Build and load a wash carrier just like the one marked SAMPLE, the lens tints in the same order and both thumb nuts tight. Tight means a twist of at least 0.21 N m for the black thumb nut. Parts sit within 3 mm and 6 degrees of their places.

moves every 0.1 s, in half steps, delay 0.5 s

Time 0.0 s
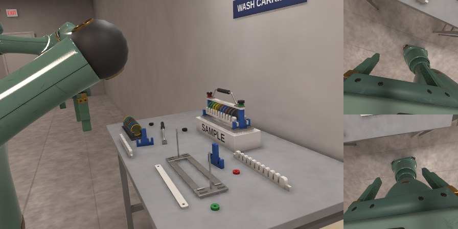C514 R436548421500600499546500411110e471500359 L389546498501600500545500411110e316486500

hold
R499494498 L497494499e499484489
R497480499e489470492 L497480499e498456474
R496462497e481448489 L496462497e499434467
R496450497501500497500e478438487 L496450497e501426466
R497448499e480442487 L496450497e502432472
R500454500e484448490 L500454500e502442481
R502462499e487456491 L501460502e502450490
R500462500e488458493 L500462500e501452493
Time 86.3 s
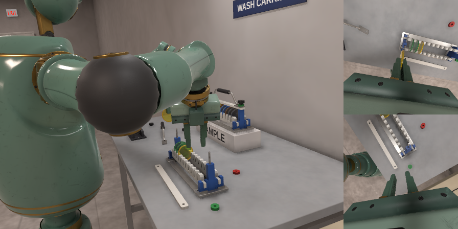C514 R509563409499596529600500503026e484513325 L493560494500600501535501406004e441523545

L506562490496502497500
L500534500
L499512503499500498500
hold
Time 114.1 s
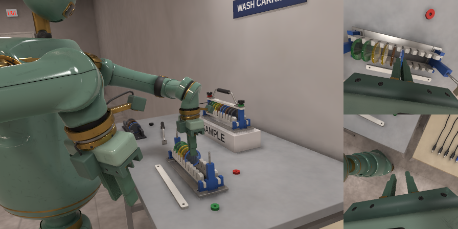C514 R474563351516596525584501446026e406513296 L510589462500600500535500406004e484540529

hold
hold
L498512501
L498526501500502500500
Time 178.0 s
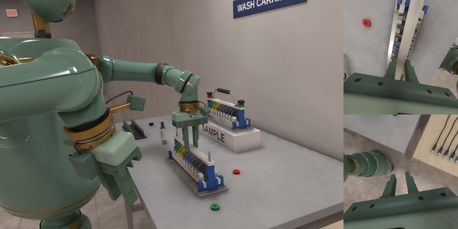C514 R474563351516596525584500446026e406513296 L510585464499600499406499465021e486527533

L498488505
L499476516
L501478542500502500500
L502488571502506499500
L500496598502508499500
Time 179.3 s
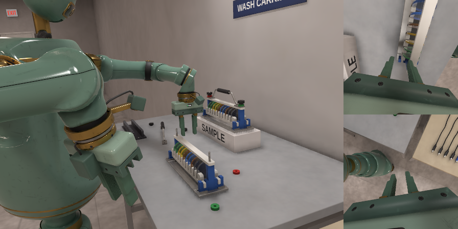C514 R474563351516596525584501446026e406513296 L509582495500600498404499472035e470524553

L463502619503508501509
L458502617503508501500
L452500615502508499500
L450500616502508499500
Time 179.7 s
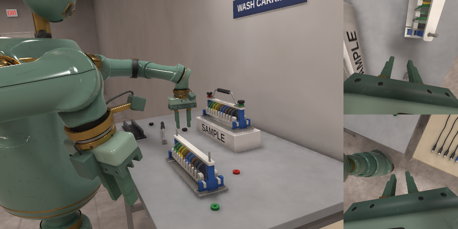C514 R474563351516596525584501446026e406513296 L504583522500600499403500477035e451521566

L449502613503508501500
L447502604501508502500
L449500595500508500500
L459500574502506499500e456492497
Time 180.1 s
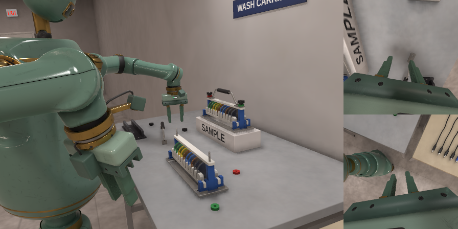C514 R474563351516596525584501446026e406513296 L495583547500600500402500483044e432515572

L470500553502504499500
L485500528
hold
hold
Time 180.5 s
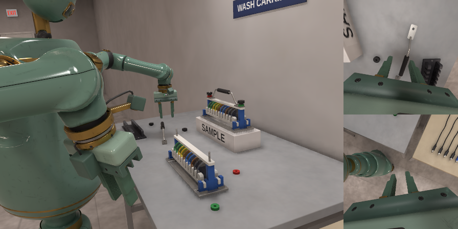C514 R474563351516596525584501446026e406513296 L484583570500600500401500489044e417508573

hold
hold
hold
hold
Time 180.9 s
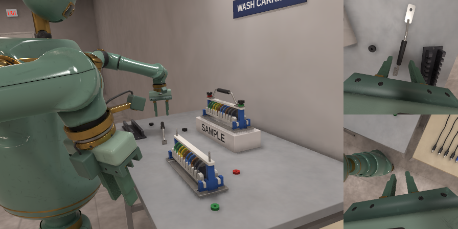C514 R474563351516596525584500446026e406513296 L479583580500600501400500491044e410507573

hold
L500520496
L499540494497500499500
L498552496
L499554498
L499548498
L500538500
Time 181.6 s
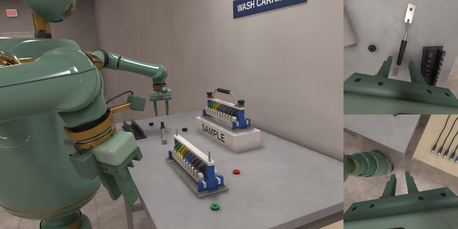C514 R474563351516596525584500446026e406513296 L479583580500600501400500491044e410507573

L498520501
L498506501
hold
L499500498500500500464
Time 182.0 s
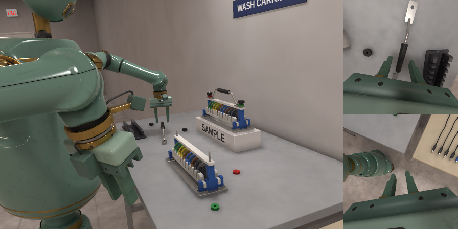C514 R474563351516596525584500446026e406513296 L479592579500600500400500491044e413508573

hold
hold
hold
L500496500
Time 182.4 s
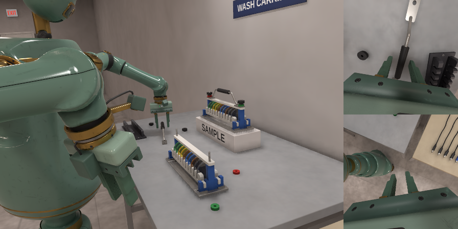C514 R474563351516596525584500446026e406513296 L479599579501600500400501491044e415509573

L500478500
L500458500
L500450500
L500456500
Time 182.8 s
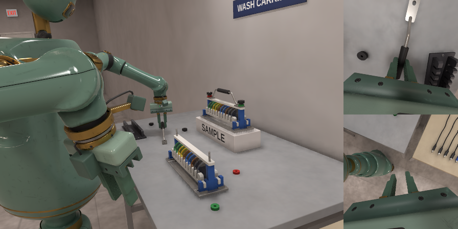C514 R474563351516596525584500446026e406513296 L479599579500600500400500491017e415509573

L500474500
L500490500
hold
hold
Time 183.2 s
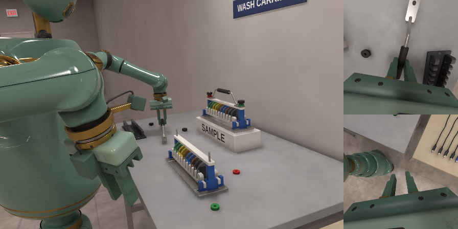C514 R474563351516596525584500446026e406513296 L479594579501600500400501491017e414508573

L505482488
L517466471500498500500
L533460446500494500500
L549462420498494501500
L558466405500494500500
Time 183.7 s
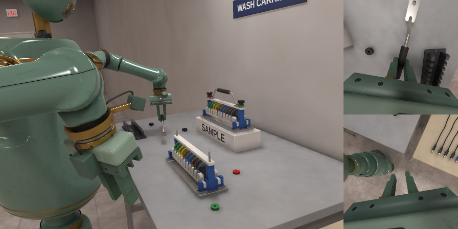C514 R474563351516596525584500446026e406513296 L479589579500600500400500491017e412507573

L559470397500492500500
L556472392500492500500
L553472391498492501500
L550470388497492499500
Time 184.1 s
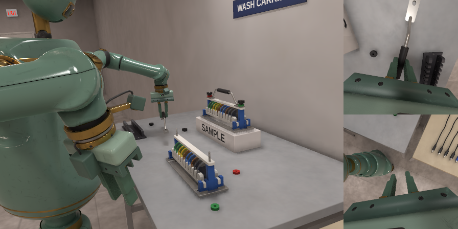C514 R474563351516596525584500446026e406513296 L482583573501600500401501489017e413507573

L544470387499494498500e586524480
L536472384500494500500
L534470383500492500500
L526472382500492500500
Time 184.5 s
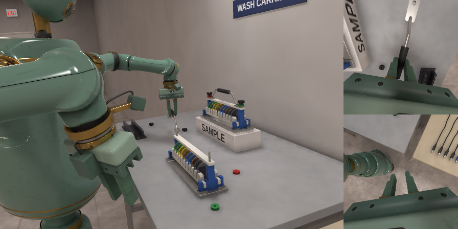C514 R474563351516596525584500446026e406513296 L495577551500600500401500484017e427512573

L521470380499492498500
L514470379497492499500
L508472380498492501500
L503472380500492500500
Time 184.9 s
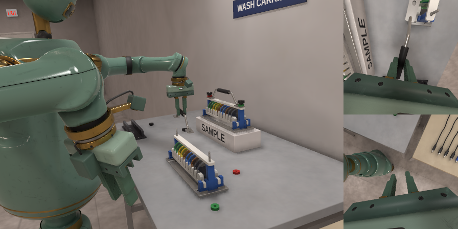C514 R474563351516596525584500446026e406513296 L504571527500600500402500479017e445517569

L501474381500494500500
L498478383497494499500
L496486393497494499500
L497502421498494501500
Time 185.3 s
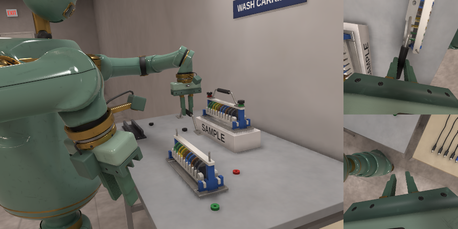C514 R474563351516596525584500446026e406513296 L509565502500600500404500473017e465518558

L497514453
L498514479497498499500
hold
hold
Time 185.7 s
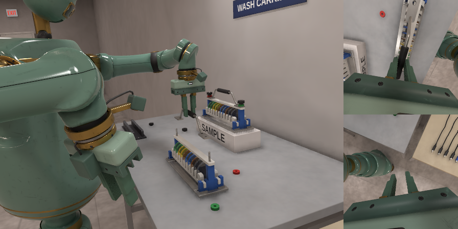C514 R474563351516596525584500446026e406513296 L510560476500600500405500468017e482514542

hold
L498508501
L498518501503500501500
L496522502
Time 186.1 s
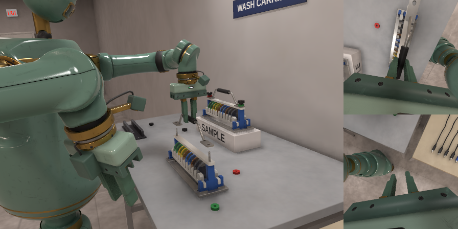C514 R474563351516596525584501446026e406513296 L510562464500600499406499465017e487514532

L498520501500500500500
L500518500
L500516500
hold
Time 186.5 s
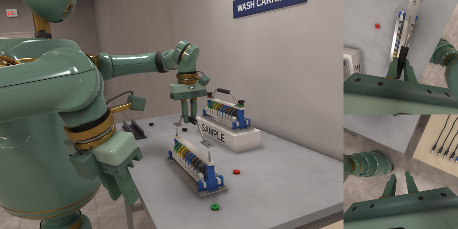C514 R474563351516596525584500446026e406513296 L510562464500600499406500465017e487515532

L498502501
L498498501
hold
hold
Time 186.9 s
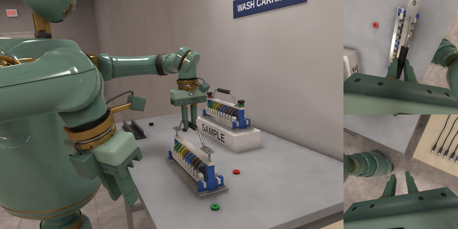C514 R474563351516596525584500446026e406513296 L510567464500600500406499465017e487518532

hold
L500510500
L498522501
L498526501
L498522501
L500514500
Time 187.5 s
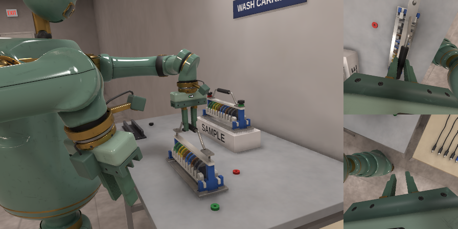C514 R474563351516596525584500446026e406513296 L510568464500600500406500465017e487518532

hold
hold
hold
L500502500500500500519
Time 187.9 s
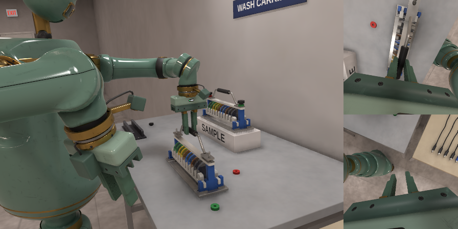C514 R474563351516596525584500446026e406513296 L510572464500600500406499465017e487521532

hold
hold
hold
L498488501e500500500
L498468501
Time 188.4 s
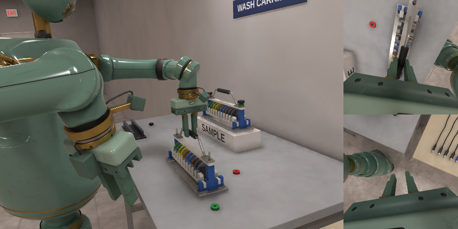C514 R474563351516596525584500446026e406513296 L510574464500600500406500465017e487522532

L506450499
L517438498
L536450496
L559482493
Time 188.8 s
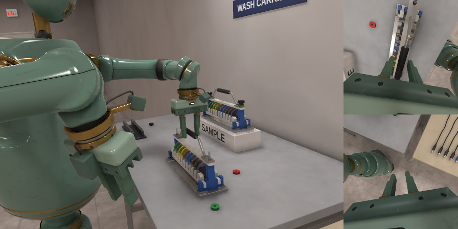C514 R474563351516596525584500446026e406513296 L510574464500600500406500465036e487522532

L578518490
L589550490
L590568489
L587578490501500497500
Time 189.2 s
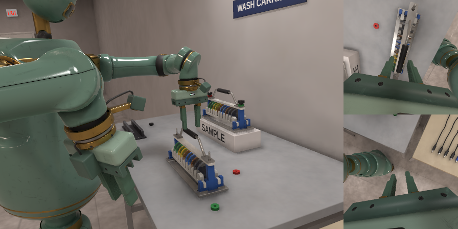C514 R474563351516596525584500446026e406513296 L511565464500600499406500465036e488517532

L578584490500500496510
L565586492
L545576496
L526562498
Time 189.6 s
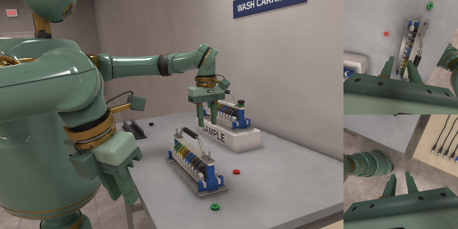C514 R474563351516596525584500446026e406513296 L527567462499600499406499465036e491519524

L512540501
L503518501
hold
hold
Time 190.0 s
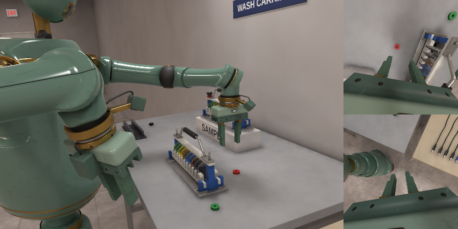C514 R474563351516596525584500446026e406513296 L543584460499600500406499465046e493530512

L500516500
L500534500
L498546501
L498552501
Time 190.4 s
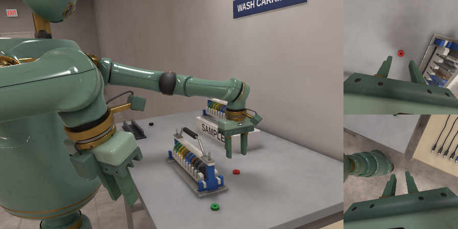C514 R474563351516596525584500446026e406513296 L547593460500600500406499465046e493535508

L499546498
L499536498
L498522501
L498514501
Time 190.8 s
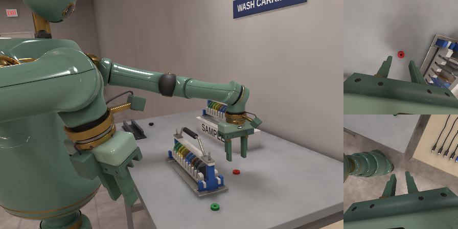C514 R474563351516596525584500446026e406513296 L547597460500600500406500465046e492536507

L500506500
hold
hold
L498498501500500500472
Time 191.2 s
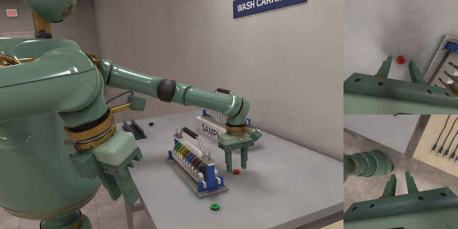C514 R474563351516596525584500446026e406513296 L547607460500600500406500465046e491541505

hold
hold
hold
L500500500
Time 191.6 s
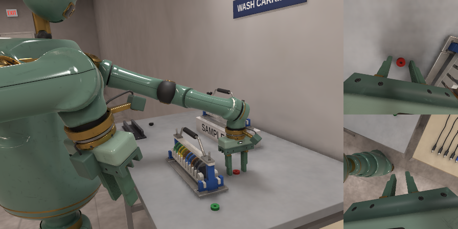C514 R474563351516596525584500446026e406513296 L547609460500600500406500465046e491542504

hold
hold
hold
L500496500500500500496
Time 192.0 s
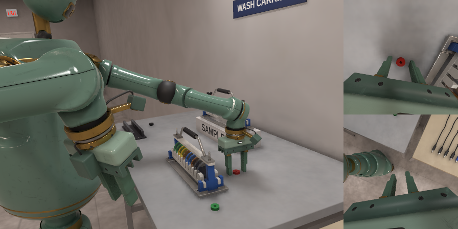C514 R474563351516596525584500446026e406513296 L547609460500600500406500465046e491542504

L500478500
L500458500
L498452501
L499458503
L498474501
hold
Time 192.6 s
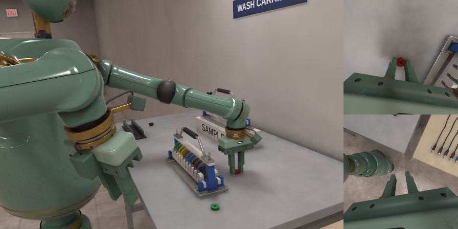C514 R474563351516596525584500446026e406513296 L547608460500600500406500465022e491542504

L500500500
hold
hold
L496476506
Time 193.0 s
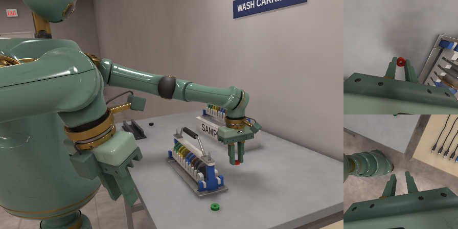C514 R474563351516596525584500446026e406513296 L547599460501600500406500465022e492538507

L491452518
L480436546
L468434574
L456440596499500503500
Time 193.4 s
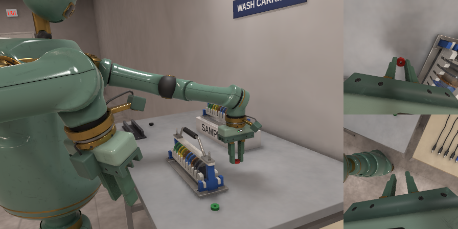C514 R474563351516596525584500446026e406513296 L547599460500600500406500465022e492538507

L444450604
L428454598
L412454584
L397456562
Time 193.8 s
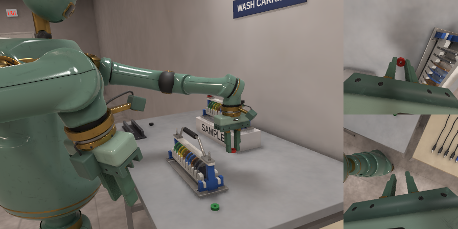C514 R474563351516596525584501446026e406513296 L544589466501600500406501465022e492534514

L386460545
L383464529500500504500
L389474519
L415494513
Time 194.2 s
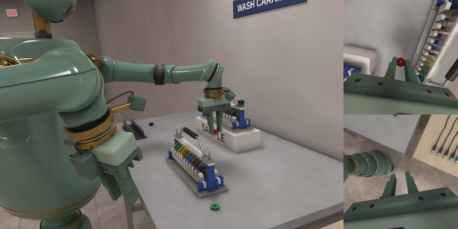C514 R474563351516596525584501446026e406513296 L531578487501600499406501465022e483528537

L445512507
L474514502
L491504500
hold
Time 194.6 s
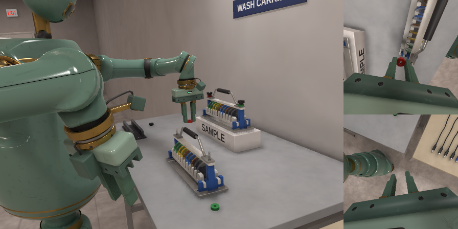C514 R474563351516596525584501446026e406513296 L508570495501600499406501465022e469521554

hold
L500510500
L500520500501500502500
L498524501
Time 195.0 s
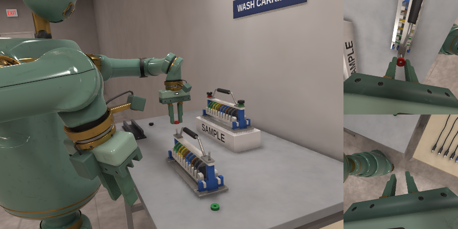C514 R474563351516596525584501446026e406513296 L498571496500600499406499465022e463520559

L498520501
L497518499
L500518500
L500512500
hold
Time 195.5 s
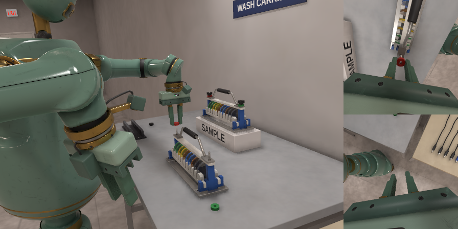C514 R474563351516596525584500446026e406513296 L498573496499600500406499465022e463521559

hold
hold
hold
L500508500
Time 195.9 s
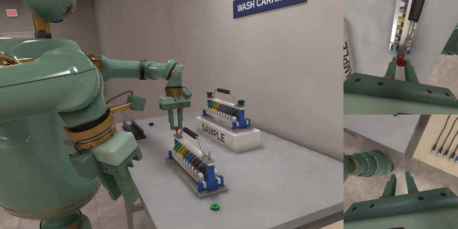C514 R474563351516596525584500446026e406513296 L497577496499600500406499465022e463523559

L500518500
L500522500
L498520501
L498512501
hold
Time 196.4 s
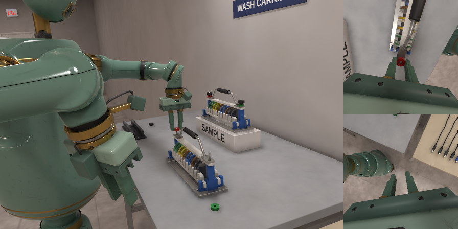C514 R474563351516596525584500446026e406513296 L498578496499600500406499465022e463524559

hold
L500502500500500500516
hold
hold
